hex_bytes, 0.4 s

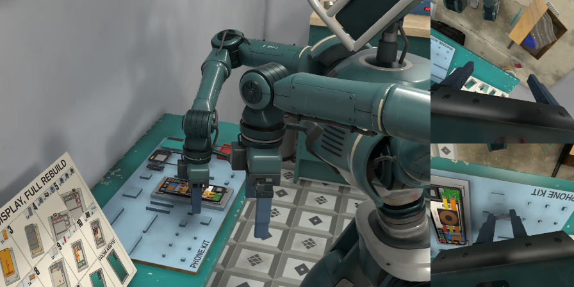R -14 782 1309, 0 100 -1, 10 -1 -99, 31. L 87 527 874, 0 100 0, 7 0 -100, 110. Base. Camera 1625, 2 43 90, 100 -4 0

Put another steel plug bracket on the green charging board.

A014318267FE7F1B46C43800800800800800800000800800800
